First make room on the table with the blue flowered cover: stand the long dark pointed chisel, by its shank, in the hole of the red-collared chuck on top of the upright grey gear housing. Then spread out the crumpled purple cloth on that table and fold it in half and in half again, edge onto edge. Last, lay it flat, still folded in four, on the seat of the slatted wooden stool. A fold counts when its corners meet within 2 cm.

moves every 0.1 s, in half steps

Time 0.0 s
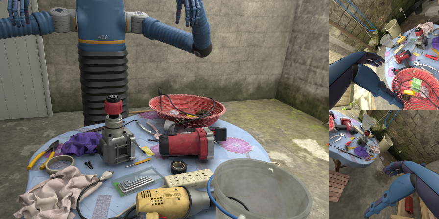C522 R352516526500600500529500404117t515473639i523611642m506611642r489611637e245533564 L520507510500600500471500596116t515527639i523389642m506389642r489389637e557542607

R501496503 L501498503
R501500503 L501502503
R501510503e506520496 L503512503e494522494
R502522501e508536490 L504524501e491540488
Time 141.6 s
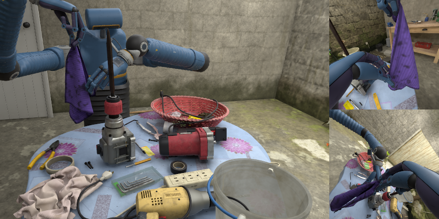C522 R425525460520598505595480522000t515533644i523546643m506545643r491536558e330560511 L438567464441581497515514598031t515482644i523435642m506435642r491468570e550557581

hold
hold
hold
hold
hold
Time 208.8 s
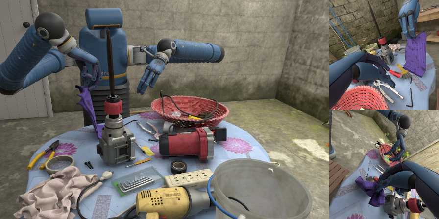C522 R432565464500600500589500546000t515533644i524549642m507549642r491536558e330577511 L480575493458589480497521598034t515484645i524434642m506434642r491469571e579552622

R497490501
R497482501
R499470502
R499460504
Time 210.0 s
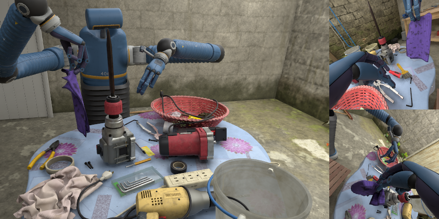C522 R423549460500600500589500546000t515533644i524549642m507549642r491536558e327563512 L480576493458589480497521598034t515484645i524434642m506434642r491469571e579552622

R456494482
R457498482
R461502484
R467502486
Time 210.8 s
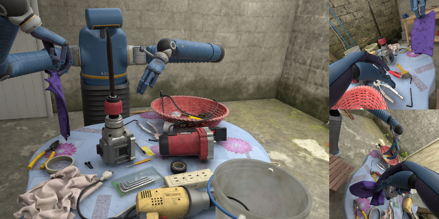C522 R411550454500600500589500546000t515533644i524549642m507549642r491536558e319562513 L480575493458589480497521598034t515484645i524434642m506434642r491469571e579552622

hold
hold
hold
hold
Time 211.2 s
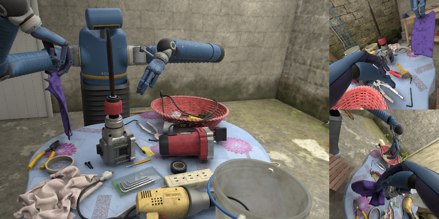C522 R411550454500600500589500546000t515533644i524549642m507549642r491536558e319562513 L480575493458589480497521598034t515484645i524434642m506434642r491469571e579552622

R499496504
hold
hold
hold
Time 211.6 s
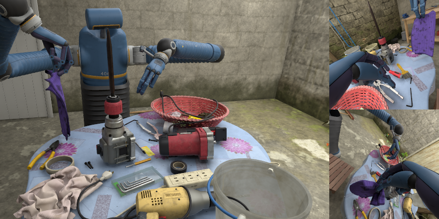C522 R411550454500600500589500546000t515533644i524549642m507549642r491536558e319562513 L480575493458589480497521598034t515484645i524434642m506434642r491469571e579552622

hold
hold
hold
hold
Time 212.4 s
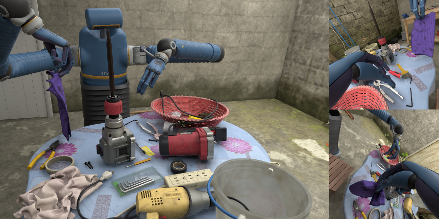C522 R412551455500600500589500546000t515533644i524549642m507549642r491536558e320562513 L480575493458589480497521598034t515484645i524434642m506434642r491469571e579552622

R516518510
R521522512
R525524513
R529524515
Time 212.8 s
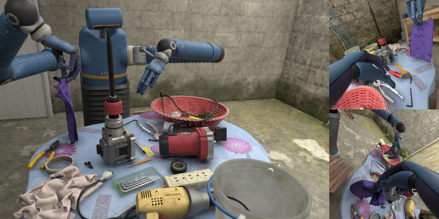C522 R417557457500600500589500546000t515533644i524549642m507549642r491536558e321566512 L480575493458589480497521598034t515484645i524434642m506434642r491469571e579552622

R530522517
R532524518e514514497
R532526518501500498500
R532526518
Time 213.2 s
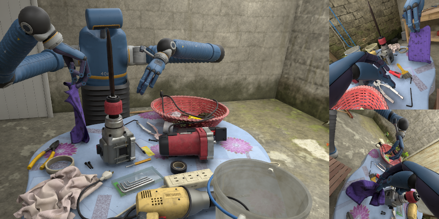C522 R424563461500600500589500546000t515533644i524549642m507549642r491536558e322569512 L480575493458589480497521598034t515484645i524434642m506434642r491469571e579552622

R534530519501500498500
R534532519
R534534519501502496500
R532534516
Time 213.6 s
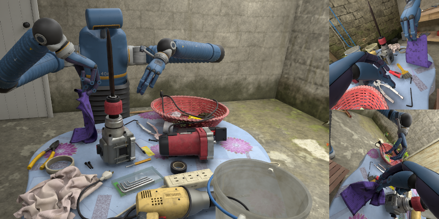C522 R432570464501600501589498545000t515534644i524549642m507549642r491536558e325574512 L480575493458589480497521598034t515484645i524434642m506434642r491469571e579552622

R532534516
R534534519499502497500
R534534519e513524500
R532532518501500498500e515522501
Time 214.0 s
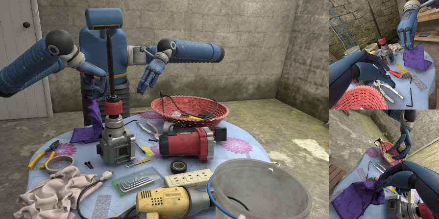C522 R440578468502600501590498544000t515534644i524549642m507549642r491536558e327580512 L480575493458589480497521598034t515484645i524434642m506434642r491469571e579552622

R528528517501500498500e517522500
R521522512501502498500e513520500
R512514507
R505504504501500498500
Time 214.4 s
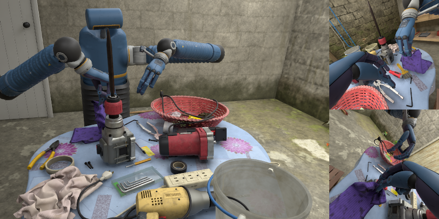C522 R444583470503600501590497543000t515534644i524549642m507549642r491536558e328582512 L480575493458589480497521598034t515484645i524434642m506434642r491469571e579552622

hold
hold
hold
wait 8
R496488501
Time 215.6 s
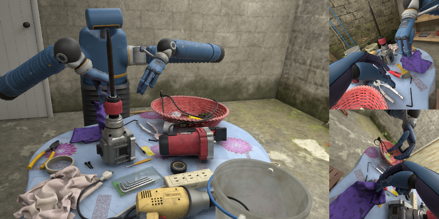C522 R444583470504600502590496544000t515534644i524549642m507549642r491536558e329583512 L480575493458589480497521598034t515484645i524434642m506434642r491469571e579552622

R494476500
R493458502
R492444504
R493436502
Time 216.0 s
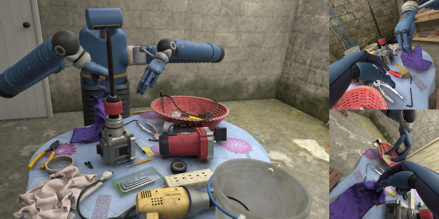C522 R443576470504600502590496544000t515534644i524549642m507549642r491536558e329579511 L480575493458589480497521598034t515484645i524434642m506434642r491469571e579552622

R493436502
R494438504499498502500e516464497
R498440506499496502500e520460497
R500442506497494503500
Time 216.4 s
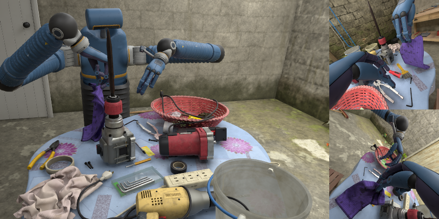C522 R443563470503600502589497545000t515534644i524549642m507549642r491536558e332571511 L480576493458589480497521598034t515484645i524434642m506434642r491469571e579552622

R502444507497492503500
R502446507499492504500
R504454508499494502500
R502464507499496502500
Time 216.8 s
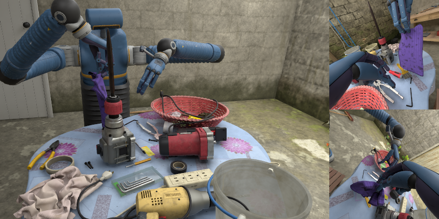C522 R444553471501600500587499550000t515534644i524549642m507549642r491536558e337564511 L480575493458589480497521598034t515484645i524434642m506434642r491469571e579552622

R499476504
R497484503497498501500
hold
R499496502500500500500
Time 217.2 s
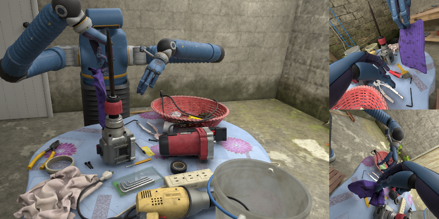C522 R444550472500600499586501551000t515533644i524549642m507549642r491536558e338561511 L480576493458589480497521598034t515484645i524434642m506434642r491469571e579552622

hold
hold
hold
hold
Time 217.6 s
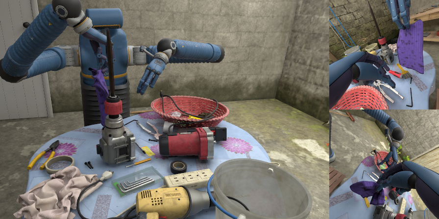C522 R444550471500600500586500551000t515533644i524549642m507549642r491536558e339562511 L480576493458589480497521598034t515484645i524434642m506434642r491469571e579552622

hold
hold
hold
hold
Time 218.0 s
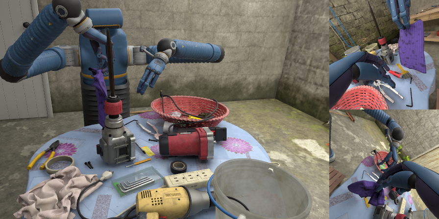C522 R444550471500600500586500551000t515533644i524549642m507549642r491536558e339562511 L480575493458589480497521598034t515484645i524434642m506434642r491469571e579552622

hold
hold
hold
hold
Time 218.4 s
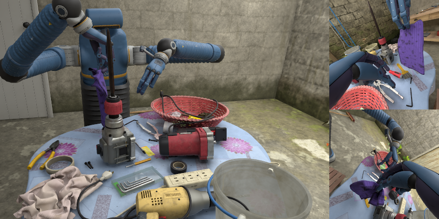C522 R444550471500600500586500551000t515533644i524549642m507549642r491536558e339562511 L480575493458589480497521598034t515484645i524434642m506434642r491469571e579552622

hold
hold
hold
hold
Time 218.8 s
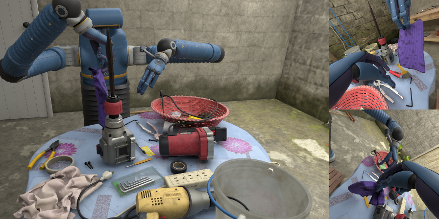C522 R444550471500600500586500551000t515534644i524549642m507549642r491536558e339562511 L480575493458589480497521598034t515484645i524434642m506434642r491469571e579552622

hold
hold
hold
hold
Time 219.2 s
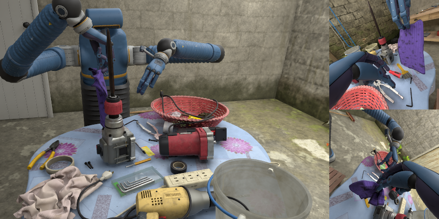C522 R444550471500600500586500551000t515533644i524549642m507549642r491536558e339562511 L480575493458589480497521598034t515484645i524434642m506434642r491469571e579552622

hold
hold
hold
hold
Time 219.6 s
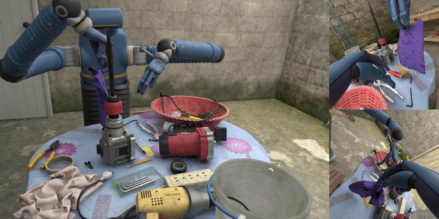C522 R444550471500600500586500551000t515533644i524549642m507549642r491536558e339562511 L480575493458589480497521598034t515484645i524434642m506434642r491469571e579552622

hold
hold
hold
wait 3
R492502499
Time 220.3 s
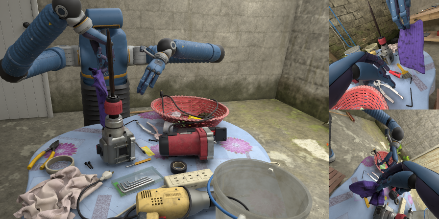C522 R444550471500600500586500551000t515533644i524549642m507549642r491536558e339562511 L480575493458589480497521598034t515484645i524434642m506434642r491469571e579552622

R486508497
R477518492
R472524488
R465528485e477520500
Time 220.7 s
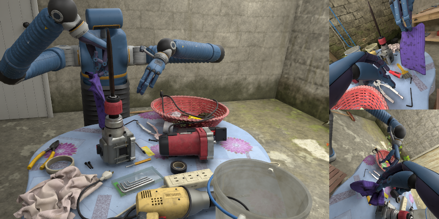C522 R440554470500600500586501550000t515533644i524549642m507549642r491536558e335565511 L480576493458589480497521598034t515484645i524434642m506434642r491469571e579552622

R463528485e474520501
R461526484e476522502
R461528484e478526503
R461530484e478526503
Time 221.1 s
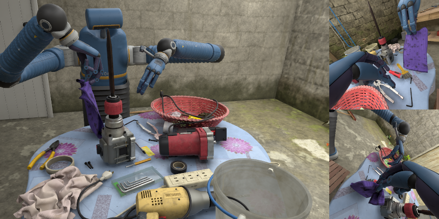C522 R432561466500600500586500550000t515533644i524549642m507549642r491536558e328569511 L480575493458589480497521598034t515484645i524434642m506434642r491469571e579552622

R461534484e475526504
R461536484
R462536482500502500500
R460538481
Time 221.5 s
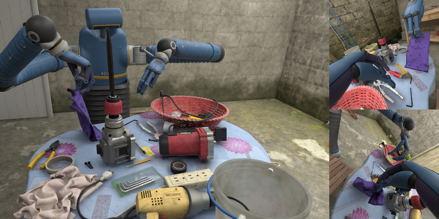C522 R425569462500600500587500550000t515533644i524549642m507549642r491536558e322574512 L480575493458589480497521598034t515484645i524434642m506434642r491469571e579552622

R459536483501502498500
R459538483
R461536484500502500500
R463536485
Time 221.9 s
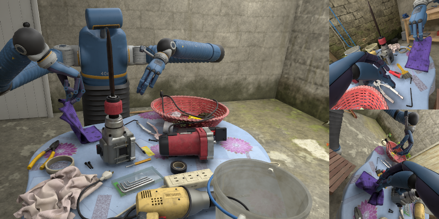C522 R416578458500600500587500549000t515534644i524549642m507549642r491536558e315580514 L480575493458589480497521598034t515484645i524434642m506434642r491469571e579552622

R466532483500502500500e479516505
R474524489
R481514493
R490504498
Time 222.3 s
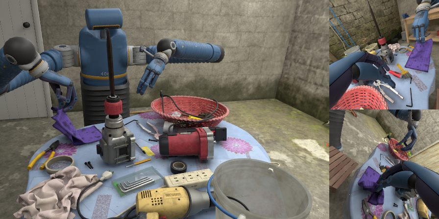C522 R411584455500600500588500548000t515534644i524549642m507549642r491536558e311582515 L480576493458589480497521598034t515484645i524434642m506434642r491469571e579552622

hold
hold
hold
hold
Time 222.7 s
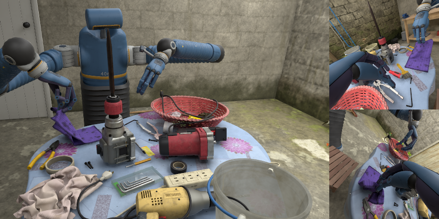C522 R410584455500600500588500548000t515534644i524549642m507549642r491536558e310582515 L480575493458589480497521598034t515484645i524434642m506434642r491469571e579552622

hold
R501496503
hold
hold
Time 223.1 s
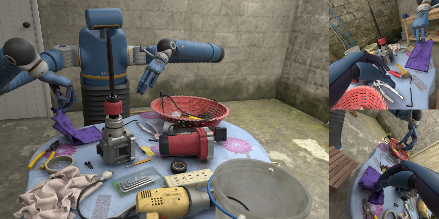C522 R411584455500600500588500548000t515534644i524549642m507549642r491536558e311582515 L480575493458589480497521598034t515484645i524434642m506434642r491469571e579552622

hold
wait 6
R495502496501498498500
R490508486504496495500
R484520475505494491500
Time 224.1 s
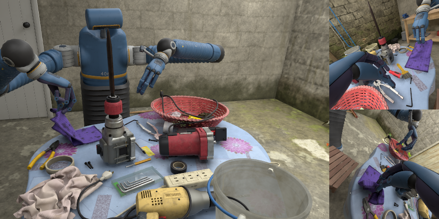C522 R410585454502600502587498549000t515534644i524549642m507549642r491536558e311583515 L480575493458589480497521598034t515484645i524434642m506434642r491469571e579552622

R479526465507490488500
R474530461507490488500
R471534462509490488500
R471536468507490488500
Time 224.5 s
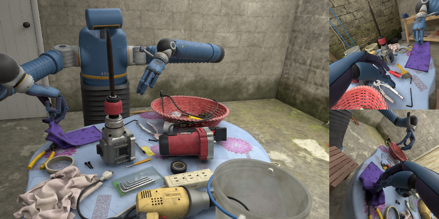C522 R405593446510599508583487555000t515534644i524549642m507549642r491536558e313587515 L480575493458589480497521598034t515484645i524434642m506434642r491469571e579552622

R473536473506492489500i497490496
R477534481505494493500
R484534490504496495500e508514501
R492532497e504512501
